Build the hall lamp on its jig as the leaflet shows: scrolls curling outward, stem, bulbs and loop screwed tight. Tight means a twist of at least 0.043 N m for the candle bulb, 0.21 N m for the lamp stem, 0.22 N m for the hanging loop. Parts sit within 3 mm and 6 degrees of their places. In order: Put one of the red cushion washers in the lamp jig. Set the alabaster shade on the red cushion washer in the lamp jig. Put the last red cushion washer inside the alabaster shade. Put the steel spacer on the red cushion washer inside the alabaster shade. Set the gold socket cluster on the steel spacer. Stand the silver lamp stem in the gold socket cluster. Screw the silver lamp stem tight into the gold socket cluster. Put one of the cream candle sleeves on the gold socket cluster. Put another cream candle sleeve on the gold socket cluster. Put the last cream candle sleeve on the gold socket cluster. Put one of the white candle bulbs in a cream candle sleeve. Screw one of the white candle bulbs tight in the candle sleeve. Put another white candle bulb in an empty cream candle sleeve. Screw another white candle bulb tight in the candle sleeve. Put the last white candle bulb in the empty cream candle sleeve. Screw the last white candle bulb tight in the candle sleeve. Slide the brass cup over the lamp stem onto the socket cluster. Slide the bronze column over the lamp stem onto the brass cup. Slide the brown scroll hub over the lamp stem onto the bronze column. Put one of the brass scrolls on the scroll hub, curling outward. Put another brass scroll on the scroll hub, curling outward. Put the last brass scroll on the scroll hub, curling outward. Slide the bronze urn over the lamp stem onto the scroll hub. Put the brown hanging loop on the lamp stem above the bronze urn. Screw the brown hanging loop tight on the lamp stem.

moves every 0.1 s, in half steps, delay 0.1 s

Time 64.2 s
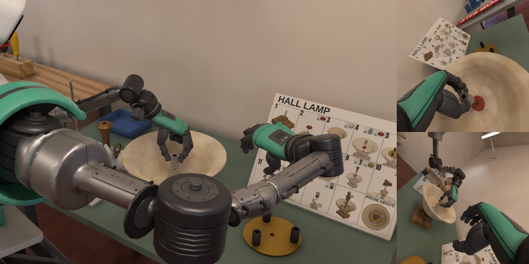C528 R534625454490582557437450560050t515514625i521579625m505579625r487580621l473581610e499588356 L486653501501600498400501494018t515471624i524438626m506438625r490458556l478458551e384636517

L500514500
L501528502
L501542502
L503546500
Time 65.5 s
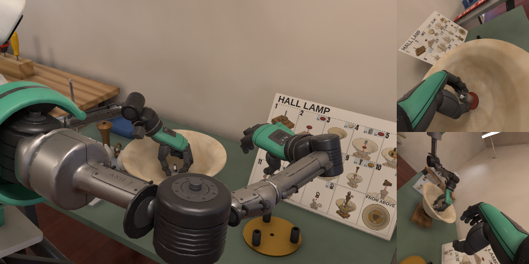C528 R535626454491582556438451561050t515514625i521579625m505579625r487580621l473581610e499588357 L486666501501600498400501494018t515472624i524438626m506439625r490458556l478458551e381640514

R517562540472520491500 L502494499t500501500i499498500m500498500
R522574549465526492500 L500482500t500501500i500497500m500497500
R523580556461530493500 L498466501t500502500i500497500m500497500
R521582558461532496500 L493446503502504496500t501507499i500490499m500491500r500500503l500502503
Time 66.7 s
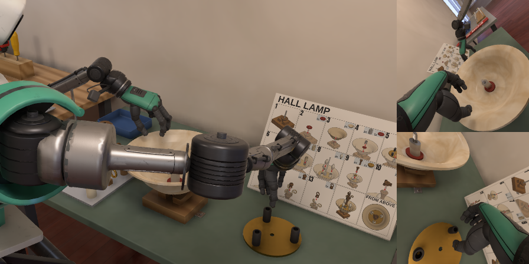C528 R549672481502599486486514598050t515514625i521579625m505579625r487580621l473581610e509595400 L469640517525597507406522527037t515480624i524427625m506427625r490460564l478460558e358633527

R501504502 L417466575503532475500
L416472581501530473500
R500498500500500500500 L420476583500530474500e439492485
L425474576498528476500
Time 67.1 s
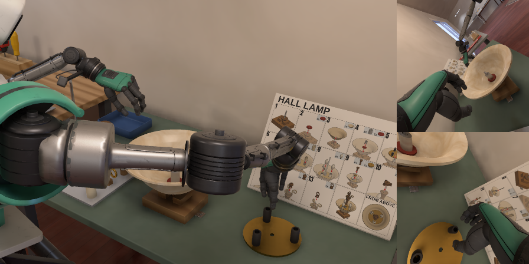C528 R549673482502599483489517598050t515514625i521579625m505579625r487580621l473581610e508595402 L452633533544590502421537548037t515479624i524427625m506427625r490460566l479461559e336627528

R500500500 L434472564496522480500
L449478549497514487500
L467488532498510494500
L485496517
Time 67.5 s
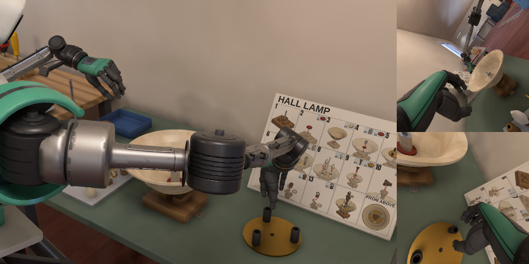C528 R549673482502599483489517598050t515514625i521579625m505579625r487580621l473581610e508595402 L438627546557582493436549559037t515479624i524427625m506427625r490460566l479461559e331627526

hold
hold
hold
hold
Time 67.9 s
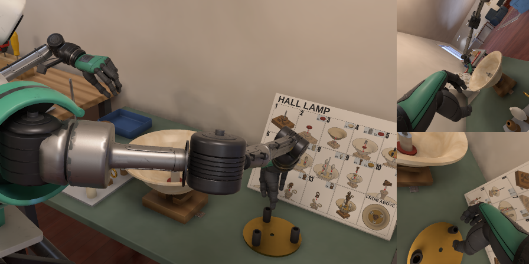C528 R549673482502599483489517598050t515514625i521579625m505579625r487580621l473581610e508595402 L436626548557582492438550560037t515479624i524427625m506427625r490460566l479461559e331626526

Rt500497500i501504501m500502500r500499500
Rt500489501i501512502m500508501r500487496l500496500
Rt500480500i502521500m501518501r501469479l504472491
Rt500478498i502520498m502523500r503462456l506460473
Rt500484498i502514498m502519499r503475452l505466457 L499500498502500499500
Rr502491471l502486461
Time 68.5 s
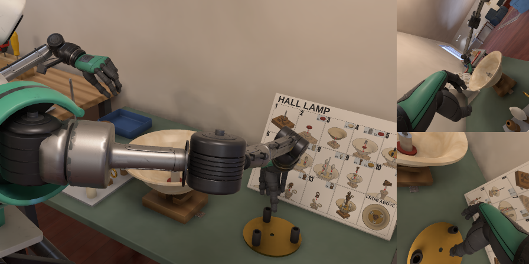C528 R549673482502599483489517598087t515496625i523599626m505596627r489548600l476554600e508595402 L437626548557582492437550560037t515479624i524427625m506427625r490460566l479461559e331626526

Rl501497480
Rr500500498
Rt500502501i500497501m500497500r500501496l500500496
R500500500t500508502i500492501m500492500
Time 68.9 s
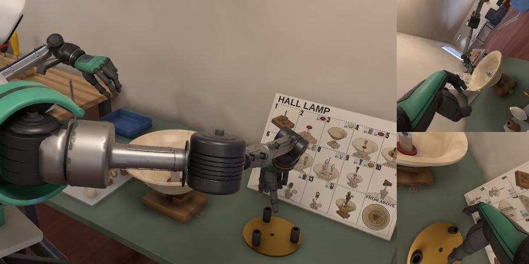C528 R549673482502599483489517598096t515488623i524604625m507606625r490539570l479538563e508595402 L436626548557582492438550561037t515479624i524427625m506427625r490460566l479461559e331627526

R499502498t500512501i500489500m500488500
Rt500513501m500488500
Rm500488500
Ri500495499m500488500
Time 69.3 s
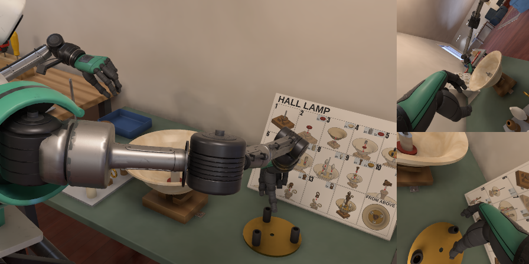C528 R549674482502599483489517598080t514498625i523592626m506595625r490540566l478539560e508596402 L436626548557582492438550560037t515479624i524427625m506427625r490460566l479461559e331627526

R497500500t500503498i500489500m500488500
Rt500508499i500488500m500488500
R500502500t500510500i500488500m500489500
R499512498t500511500i500490500m500495500
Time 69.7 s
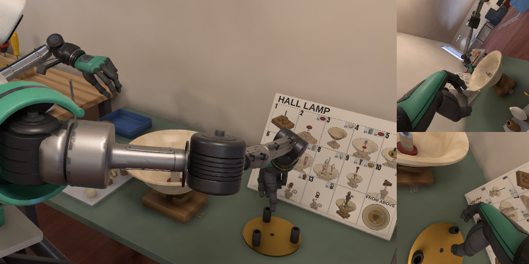C528 R549674482501599483489517598060t515506624i523582625m506580625r490540566l478539560e508596402 L436626548557582492438550560037t515479624i524427625m506427625r490460566l479461559e331627526

R496526498500498500500t500511500i500495500m500496500
R497544497t500501500i500499500
R499554498t501508499i500495499m500493498r500500498l501500499
R500550497t500502500i500498500m500499500r499500500l501500500
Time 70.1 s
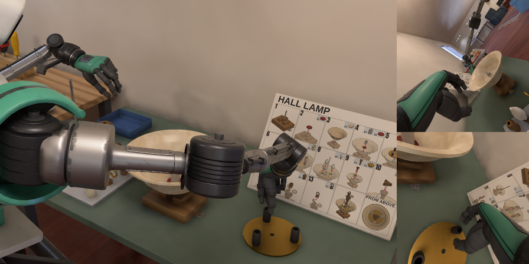C528 R548679482502599483488517598041t515518624i523574625m506573625r490540566l478539560e508598403 L436626548557582492438550560037t515479624i524427625m506427625r490460566l479461559e331627526

R500536500t501506499i500497499m500498499r500500499
R500520500t500501500i500501500m500503501r500500501
hold
hold
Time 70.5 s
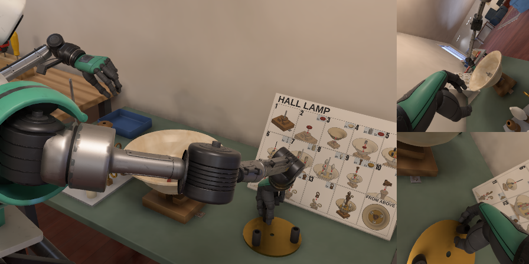C528 R548688482502599483488517598034t515522624i523571625m506570625r490540566l479539559e506603406 L436626548557582492438550560037t515479624i524427625m506427625r490460566l479461559e331627526

hold
Rt500504500i500497500m500495500
R500498497
Rt500504500i500496500m500495500
Rt500503500i500497500m500495500
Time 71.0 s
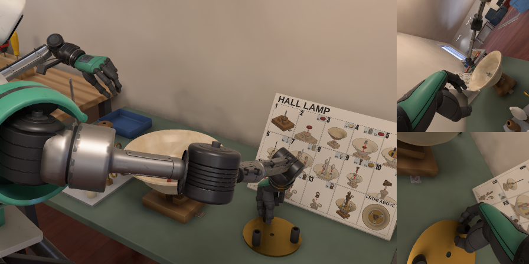C528 R548688481502599483488517598030t515524624i523570625m506569625r490540566l479539560e506603406 L436626548557582492438550560037t515479624i524427625m506427625r490460566l479461559e331627526

Rt500503500i500497500m500495500
Rt499503501i500497501m500499500
Rt499503500i500497500
Rt500504500i500496500
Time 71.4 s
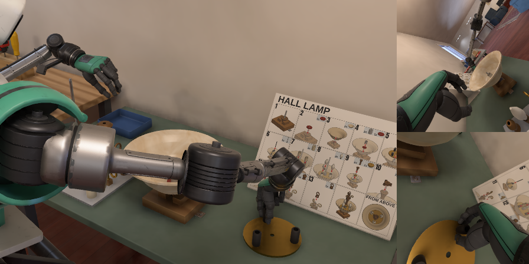C528 R548688481502599483488517598023t515528624i523566625m506565626r490540566l479539560e506603406 L436626548557582492438550560037t515479624i524427625m506427625r490460566l479461559e331627526

Rt500505500i500494500
hold
Rt500501500i500499500m500499500
Rt501508497i499497498m500495498r500500499l500500499
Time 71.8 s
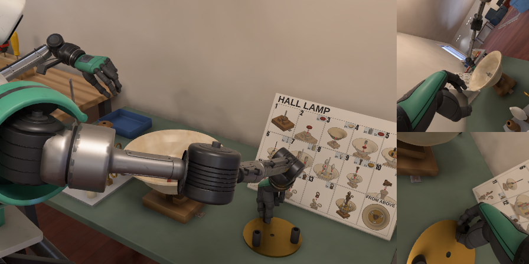C528 R548688481502599483488517598018t515531625i524561626m506566626r490540566l479539560e506603406 L436626548557582492438550560037t515479624i524427625m506427625r490460566l479461559e331627526

Rt502517494i499493497m499491497r500500497l500500497
Rt502523491i498490496m499489495
Rt502517494i499492497m500492497r500500497
Rr500500497l501501497
R500498503r500500497
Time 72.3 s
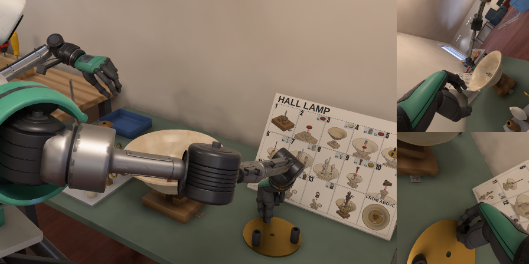C528 R548688481502599483488517598014t515533624i524561625m506564625r490540563l479539557e506603406 L436626548557582492438550560037t515479624i524427625m506427625r490460566l479461559e331627526

R500496503r500500497
R498496501r500500497l500500498e503492503
hold
R499488498500496500500t501516495m499491497r500501497l500500498
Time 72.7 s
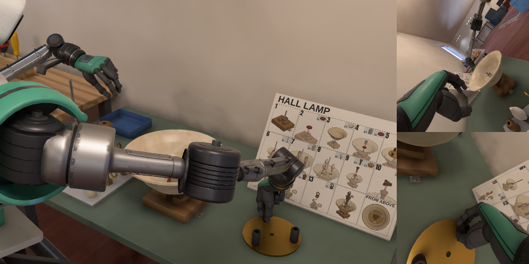C528 R548688482502599483488517598015t515533624i524561625m507564625r491540559l479540554e507603406 L436626548557582492438550560037t515479624i524427625m506427625r490460566l479461559e331627526

R498470501500488500500
R492446499500474500500
R481424495500458500500t501519494r499501499l500501499
R471406493500444500500t502521492i498492498m500490496
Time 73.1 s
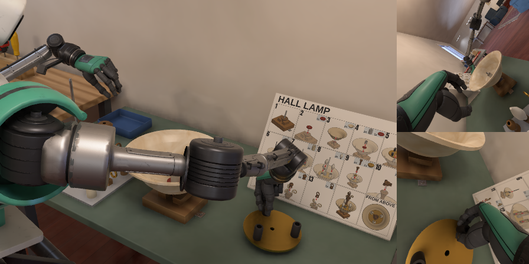C528 R547680481504599484475517595015t515532624i524560624m506564625r491541557l479540552e507600405 L437626548557582492438550560037t515479624i524427625m506427625r490460566l479461559e331627526

R458400493497434500500t502524491i498490497m500489495r499501499e507456492
R447402494497430500500t502524490m500488495r500502499l500501499e506456498
R437408495498426501500e503462497
R432416499498426501500e502468506
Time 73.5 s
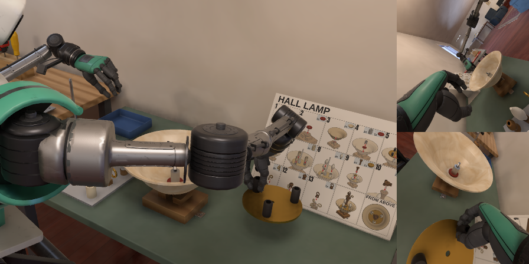C528 R538660480512598488434517573014t515533624i524560625m506564625r490542556l478542551e509592402 L436626548557582492438550560037t515479624i524427625m506427625r490460566l479461559e331627526

R430424503498426501500e500472516
R430434505498430501500e498476520
R434444507498436501500e497478525 L498498501
R429456508497436500500e496482527
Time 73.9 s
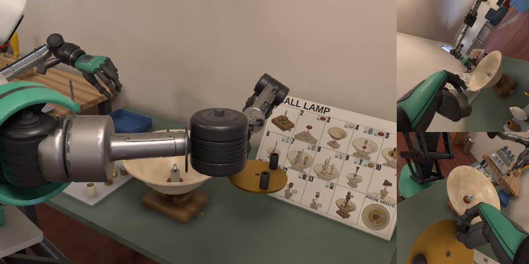C528 R524645481517599496406517530014t515533624i524560625m506564625r490543556l478542551e509586403 L436626548557582492438550560037t515479624i524427625m506427625r490460566l479461559e331627526

R421464510497430500500e494486531
R411474511498424501500e493488536
R402486512498418501500e490490542
R396502515499418498500e488498548
